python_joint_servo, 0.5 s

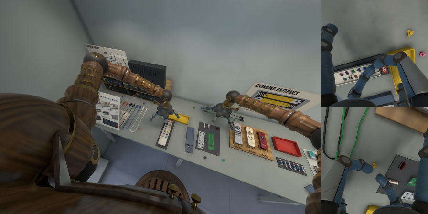R joints 41 79 -110 82 81 -69 -109, 740 -257 39, 0 1 -100, -90 44 0, 17, tips 0 -19 163, 144 0 159, 0 18 163, -146 0 158. L joints 38 90 -123 111 77 -59 -76, 580 159 53, 0 0 -100, 89 46 0, 0, tips 0 10 164, 121 0 174, 0 -10 164, -121 0 175. Torso joints 403. Base. Head 20 52. Camera 110 25 841, 58 21 -79, 34 -94 0
right.servo_j([0.720, 1.374, -1.919, 1.436, 1.414, -1.196, -1.903])
right.gripper.move(0.017)
right.move_thumb(0.000, -0.019, 0.163)
right.move_index(0.144, 0.000, 0.159)
right.move_middle(0.000, 0.018, 0.163)
right.move_ring(-0.146, 0.000, 0.158)
left.servo_j([0.663, 1.574, -2.152, 1.934, 1.343, -1.032, -1.329])
left.gripper.move(0.000)
left.move_thumb(0.000, 0.010, 0.164)
left.move_index(0.121, 0.000, 0.174)
left.move_middle(0.000, -0.010, 0.164)
left.move_ring(-0.121, 0.000, 0.175)
torso.move(0.403)
base.move(0.000, 0.000, 0.000)
head.move(0.349, 0.901)

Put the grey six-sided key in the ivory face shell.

right.servo_j([0.722, 1.377, -1.917, 1.440, 1.416, -1.198, -1.902])
right.move_index(0.146, 0.000, 0.158)
left.servo_j([0.561, 1.552, -2.161, 1.943, 1.313, -1.031, -1.408])
left.move_thumb(0.000, 0.005, 0.160)
left.move_middle(0.000, -0.003, 0.159)
torso.move(0.400)
head.move(0.347, 0.900)
